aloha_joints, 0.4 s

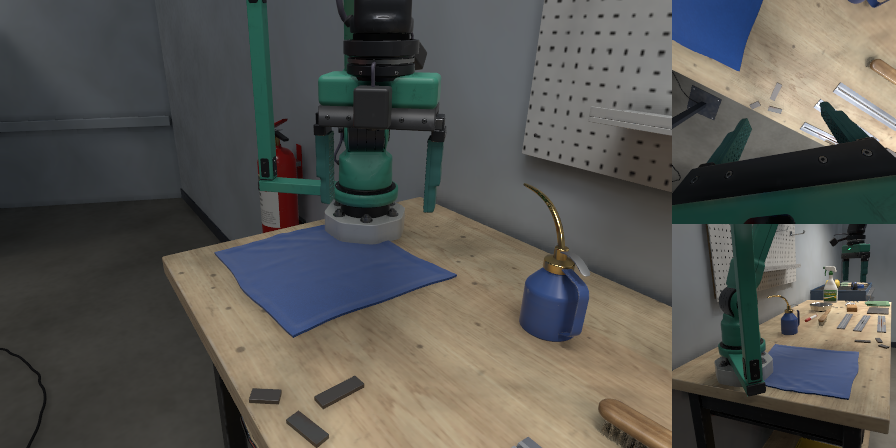R joints -12 20 84 75 13, 471 103 250, 0 0 -100, 2 100 0, 97. Camera 934 179 415, -89 -23 -39, -25 97 -1
[-0.215, 0.356, 1.474, 1.311, 0.235, 0.88]

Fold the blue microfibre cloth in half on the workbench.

[-0.079, 0.183, 1.817, 1.140, 0.277, 0.75]
